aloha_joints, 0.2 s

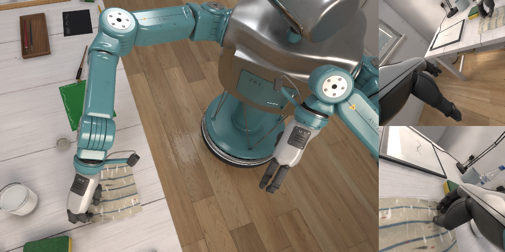R joints -48 140 67 72 82 -49 39, 787 -288 765, 5 0 -100, 100 0 5, 17, tips 15 32 124, 21 63 125, 4 64 125. L joints 121 24 -63 122 70 -115 87, 531 69 878, 0 0 -100, -100 0 0, 96, tips 15 12 123, 21 -106 124, 4 -106 125. Torso joints 31. Camera 840 -50 1430, -49 -16 -86, -42 91 7
[2.108, 0.414, -1.094, 2.134, 1.221, -2.012, 1.517, 1.00, 0.015, 0.012, 0.123, 0.021, -0.106, 0.124, 0.004, -0.106, 0.125, -0.834, 2.448, 1.177, 1.257, 1.425, -0.859, 0.682, 0.17, 0.015, 0.032, 0.124, 0.021, 0.063, 0.125, 0.004, 0.064, 0.125, 0.031]

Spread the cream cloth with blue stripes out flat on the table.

[2.109, 0.413, -1.094, 2.133, 1.221, -2.012, 1.516, 1.00, 0.015, 0.012, 0.123, 0.021, -0.106, 0.124, 0.004, -0.106, 0.125, -0.843, 2.459, 1.179, 1.232, 1.435, -0.855, 0.667, 0.37, 0.015, 0.017, 0.125, 0.021, 0.070, 0.126, 0.004, 0.071, 0.125, 0.031]
